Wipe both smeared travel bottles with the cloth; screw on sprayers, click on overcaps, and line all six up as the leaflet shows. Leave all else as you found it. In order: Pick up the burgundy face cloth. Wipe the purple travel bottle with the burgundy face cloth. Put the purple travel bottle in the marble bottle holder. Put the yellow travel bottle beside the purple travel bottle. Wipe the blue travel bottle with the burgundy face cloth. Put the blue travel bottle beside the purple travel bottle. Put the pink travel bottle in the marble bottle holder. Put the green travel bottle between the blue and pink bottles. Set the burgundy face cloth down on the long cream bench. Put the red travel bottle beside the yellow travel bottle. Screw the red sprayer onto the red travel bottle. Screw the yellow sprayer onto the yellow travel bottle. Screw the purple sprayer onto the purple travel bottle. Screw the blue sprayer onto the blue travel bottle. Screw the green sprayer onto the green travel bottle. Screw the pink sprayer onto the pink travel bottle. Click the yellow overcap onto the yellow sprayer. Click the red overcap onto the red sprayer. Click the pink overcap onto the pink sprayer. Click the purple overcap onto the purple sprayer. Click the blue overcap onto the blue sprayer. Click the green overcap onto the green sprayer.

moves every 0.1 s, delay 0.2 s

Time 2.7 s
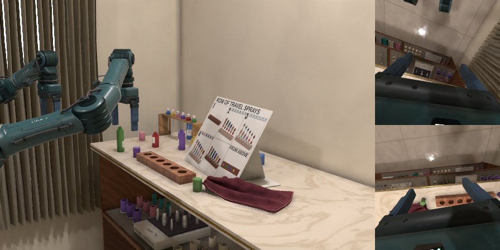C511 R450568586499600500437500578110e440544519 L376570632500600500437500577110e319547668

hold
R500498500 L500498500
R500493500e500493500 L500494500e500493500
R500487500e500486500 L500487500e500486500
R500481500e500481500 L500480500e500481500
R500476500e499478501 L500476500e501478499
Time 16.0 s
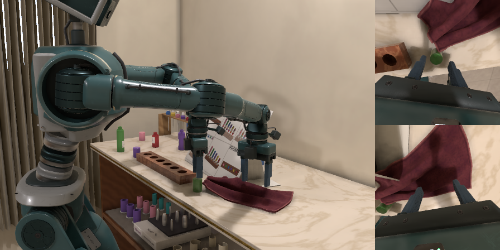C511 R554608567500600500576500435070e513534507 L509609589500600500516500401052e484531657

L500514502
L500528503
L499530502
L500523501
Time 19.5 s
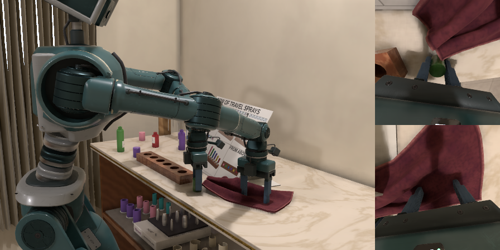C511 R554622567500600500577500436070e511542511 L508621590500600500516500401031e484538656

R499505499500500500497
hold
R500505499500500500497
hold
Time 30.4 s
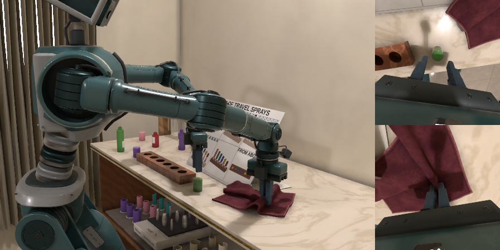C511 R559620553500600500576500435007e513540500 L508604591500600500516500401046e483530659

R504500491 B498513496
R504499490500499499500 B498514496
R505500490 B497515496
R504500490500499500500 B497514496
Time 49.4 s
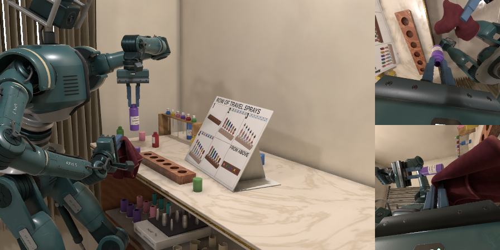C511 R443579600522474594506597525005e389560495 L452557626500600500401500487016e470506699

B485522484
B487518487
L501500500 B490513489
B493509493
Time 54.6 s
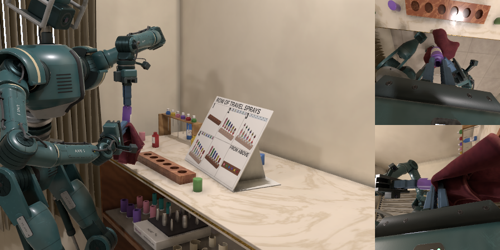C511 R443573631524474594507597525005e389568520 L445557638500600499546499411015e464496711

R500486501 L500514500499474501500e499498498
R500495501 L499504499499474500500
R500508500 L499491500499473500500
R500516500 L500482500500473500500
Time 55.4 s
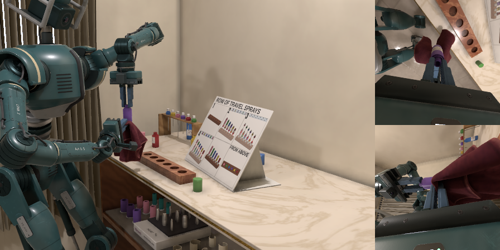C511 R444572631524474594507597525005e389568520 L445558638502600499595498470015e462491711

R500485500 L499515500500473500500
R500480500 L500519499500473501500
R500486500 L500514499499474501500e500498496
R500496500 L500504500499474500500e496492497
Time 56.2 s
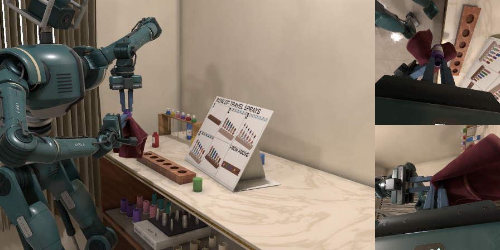C511 R444568631524474594507597525005e389566519 L445562638503600500589498545015e460486708

R500502500 L500498499500474500500
R500494500 L500506499499473501500
R500484500 L500515499499473501500
R500480501 L500519500499474500500
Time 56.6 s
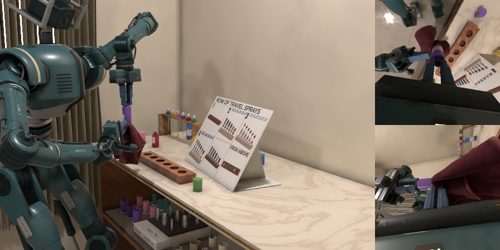C511 R443574632524474594507597525005e389568520 L445557638502600501566497575015e457481708

R500486500 L499514499500474500500e498494492
R500496500 L499504499499473500500e494491495
R500508501 L500491499499473500500e491489500
R500517501 L500482499499473501500e489488504
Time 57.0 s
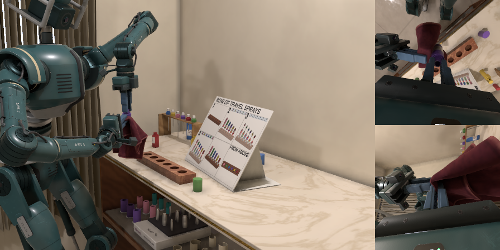C511 R443567631524475594507597525005e390565519 L445564638502600502532497595015e456480705

R500518501 L500481499499473501500
R500513501 L500487499499474501500
R500504501 L500497499499474500500
R500495501 L500506498499473500500
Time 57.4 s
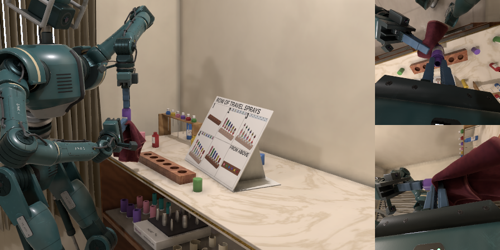C511 R443572631524474594507597525005e389567520 L445558638501600502493498600015e452475706

R500485501 L500514498499473501500
R500480501 L499518499499473501500e497495489
R500486502 L499513499499473501500e495493490
R500495502 L499504498499473500500e492492494
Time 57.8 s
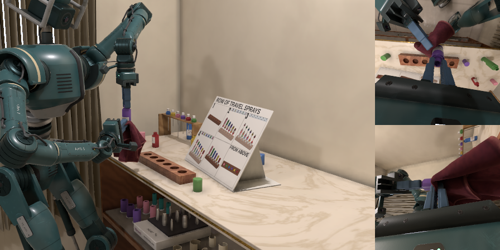C511 R443571631524474594507597525005e389567519 L445560638500600503456497590015e451472704

R500508501 L500491498499474500500e489491501
R500516501 L501483498498474500500e486489505
R500518502 L500482498498473500500
R500514502 L500487499499475500500
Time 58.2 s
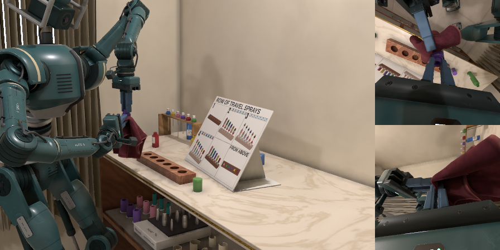C511 R444568631524474594507597525005e389566519 L445562638499600504425497566015e447469701

R500508501 L500492499500485500500
hold
L500499499499499501500
L500500500
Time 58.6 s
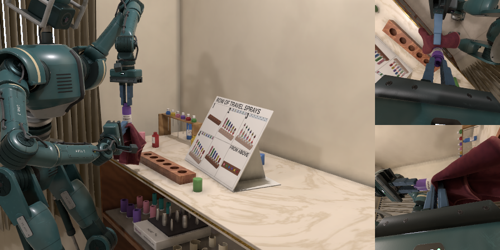C511 R444574631524474594507597525005e389568520 L445557638499600502408498539015e442465702

hold
hold
hold
hold
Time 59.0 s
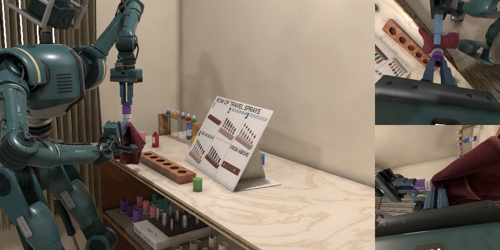C511 R444574632524474594507597525005e389568520 L445557638498600502407498538015e443465703

hold
hold
hold
hold
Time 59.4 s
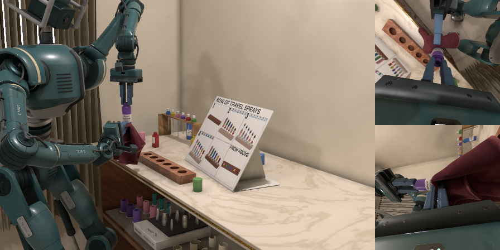C511 R444574631524474594507597525005e389568520 L445557638498600502407498538015e443465703

R506502487 L509486500500505500500
R513504472 L521477501499513500500
R518505461 L539493503499528501500
R520506457 L553519505499543501500e532533508
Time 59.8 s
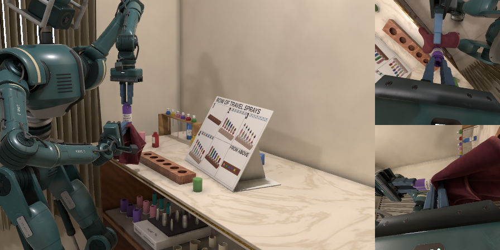C511 R444575630524474594507597525005e389567520 L446555638498600502408498540015e443465704

R521506455 L557538506499550501500e536540503
R520506456 L551546505498551500500e534542500
R517505461 L541554504498552500500e531544498
R514504468 L533559503497551500500e527544495
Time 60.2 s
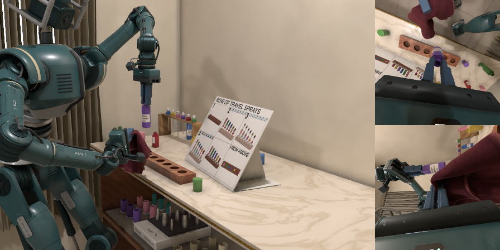C511 R452577612524474594507597525005e387561515 L465559640496600501442497582015e454478708

R508502482 L521554501497543500500
R503501494 L510544501498534499500
R500500500 L502525500499519499500
hold
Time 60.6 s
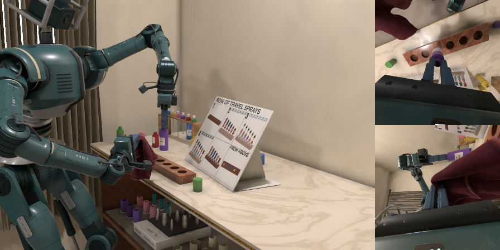C511 R458579599524474594507597525005e387558514 L479582641494600501508500600015e465495707

L500501499500501500500
hold
L500500500
hold
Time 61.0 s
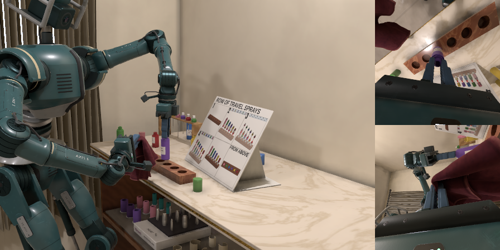C511 R458579599524474594507597525005e387558514 L480588641495600501525500597015e467499706

hold
hold
hold
hold
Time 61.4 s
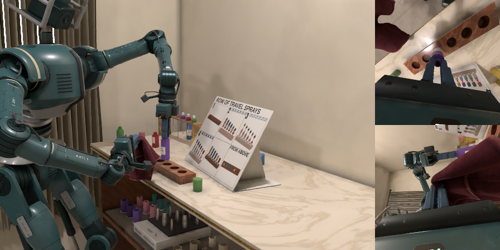C511 R458579599524474594507597525005e387558514 L480589641495600501525500597015e467499706

hold
hold
hold
hold
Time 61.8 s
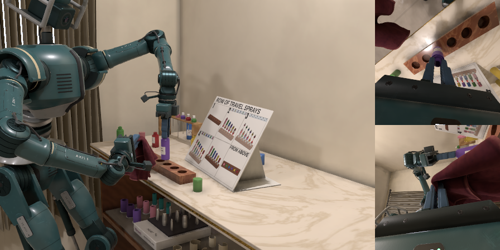C511 R458579599524474594507597525005e387558514 L480588641495600501525500597015e467499706

hold
hold
hold
hold
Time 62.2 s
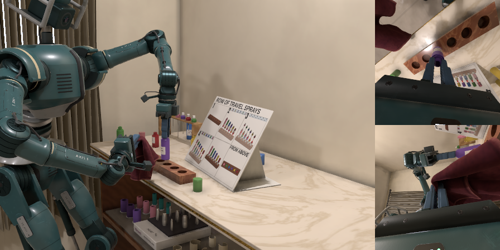C511 R458579599524474594507597525005e387558514 L480588641495600501525500597015e467499706

L503507502e502508503
L505514504e504516506
L505517503e505518504
L502515501e503510501
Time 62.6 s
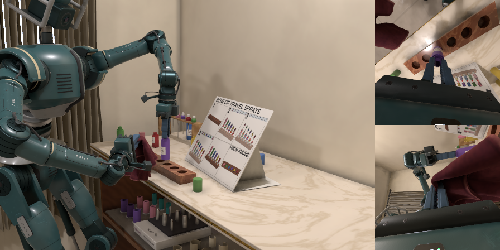C511 R458579599524474594507597525005e387559514 L480589641495600501525500597015e468500706

L500514500
L500513500
L500508500
hold
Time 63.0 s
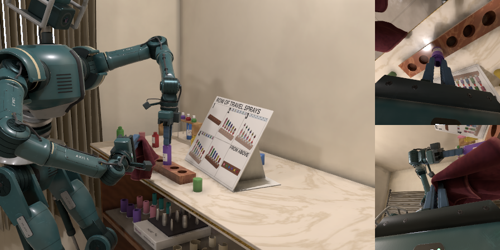C511 R458579599524474594507597525005e387559514 L481596642495600501525500597015e469506707

hold
hold
hold
hold
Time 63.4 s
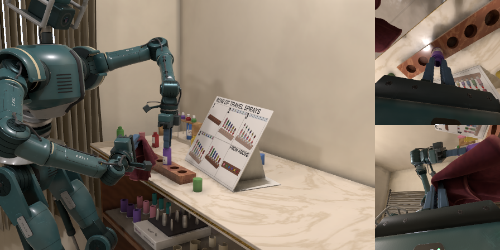C511 R458579599524474594507597525005e387559514 L481598642495600501525500597015e470507706

hold
hold
L500500500500500500517
hold
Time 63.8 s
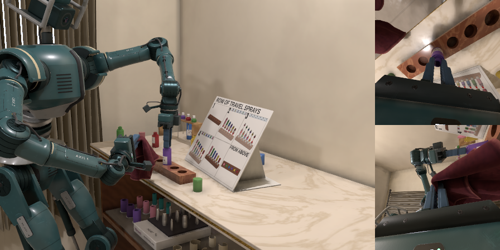C511 R458579599524474594507597525005e387559514 L481598642495600501525500597015e470507706

hold
hold
hold
hold
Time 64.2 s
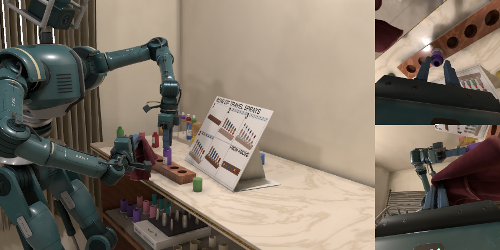C511 R458579599524474594507597525005e387559514 L481598642495600501525500597032e470507706

hold
hold
hold
hold
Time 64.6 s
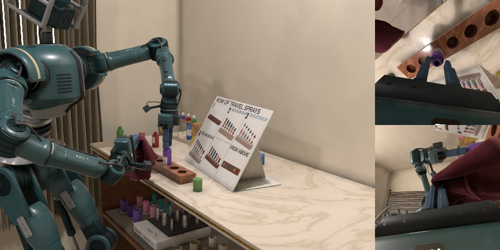C511 R458579599524474594507597525005e387559514 L481598642495600501525500597032e470507706

L503484506
L507469516500500499508
L515471535
L521486553500500499500
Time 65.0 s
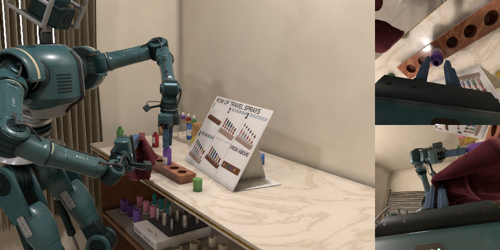C511 R458579599524474594507597525005e387559514 L482596643495600501525500597032e469506708

L526500563500499499500e480515555
L527508564499499498500e479525551
L527513564500499498500e478524544
L526513563501499498500e479517534
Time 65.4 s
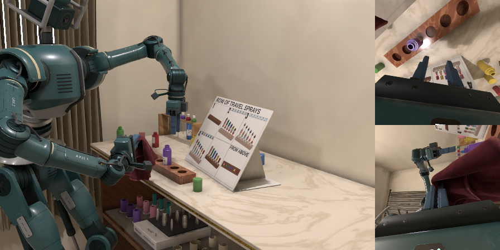C511 R458579599524474594507597525005e387558514 L489588662496600500525501597040e462506726

L527513564501499498500
L526512561500499498500
L522511553e485515518
L516508540
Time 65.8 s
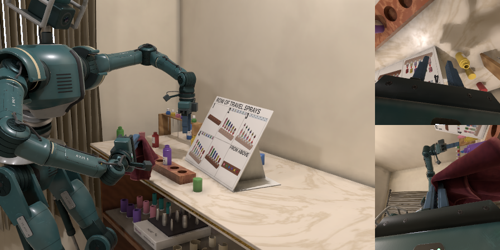C511 R458579599524474594507597525005e387558514 L500594689499600500524500597040e453515742

L509505523501500499500
L504501507
hold
hold
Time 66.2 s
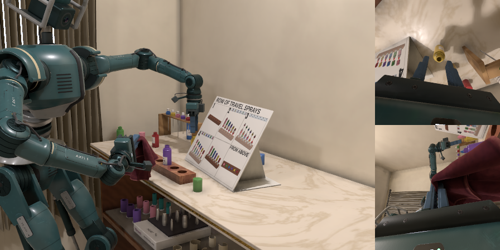C511 R458579599524474594507597525005e387559514 L507597707499600500523501597040e448519748

hold
hold
hold
L500500500
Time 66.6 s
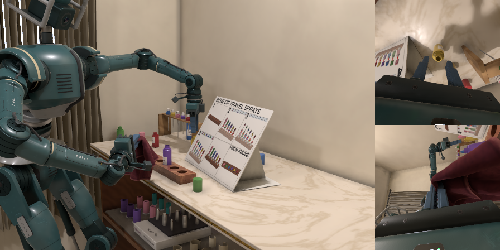C511 R458579599524474594507597525005e387559514 L507597707500600500523500597040e448519747

hold
hold
hold
hold
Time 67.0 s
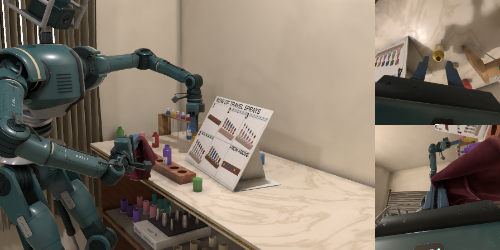C511 R458579599524474594507597525005e387558514 L507597707500600500523500597040e448519747

hold
L501509501
L501517502
L501518502
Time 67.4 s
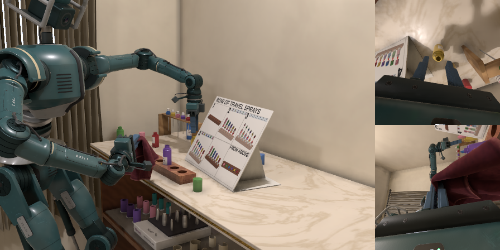C511 R458579599524474594507597525005e387558514 L507598707500600500523500597040e448519747

L501514501
L500508500
L500503500
hold
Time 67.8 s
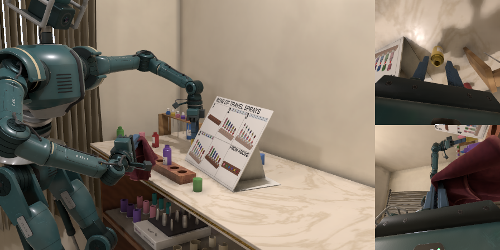C511 R458579599524474594507597525005e387558514 L508604707500600500523500597040e449521746

L500500500500500500460
hold
hold
hold
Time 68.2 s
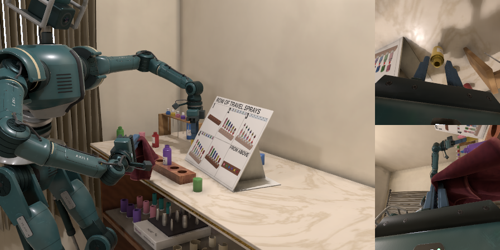C511 R458579599524474594507597525005e387558514 L508605707500600500523500597033e450522746

hold
hold
hold
hold
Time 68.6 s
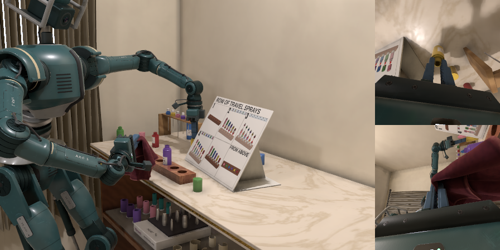C511 R458579599524474594507597525005e387558514 L507604707500600500523500597015e450521746

hold
R499500500 L500499500500499500500
R492500495 L497486495500498500500
R486500491 L493471487500496500500
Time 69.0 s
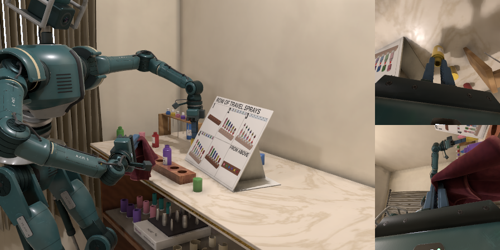C511 R458579599524474594507597525005e387559514 L507604707500600500523500597015e450521746

R488499493 L485461473500490500500
R495500497 L478461462500483501500e501485497
L474467454499480501500e506482491
Re502497499 L472472451499479501500e509484488
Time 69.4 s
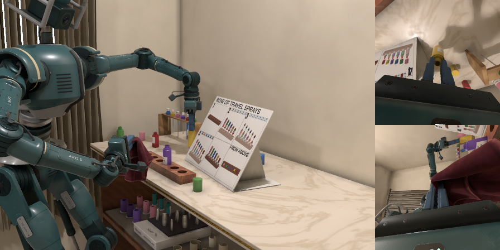C511 R454579596524474594507597525005e383557512 L503592699500600500512500599015e448519747

L470474448500479501500e513484483
L470477448500479501500
L469479446499479501500
L469480446499479501500
